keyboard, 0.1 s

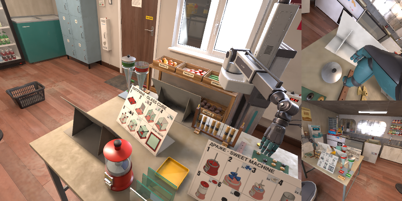R 666 654 594, 0 100 0, -62 0 -78, 60, tips 15 10 122, 21 85 123, 4 85 123, -13 86 119, -27 86 105. Base. Camera 845, 4 55 83, 100 -7 0

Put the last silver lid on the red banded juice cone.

> f21 s6
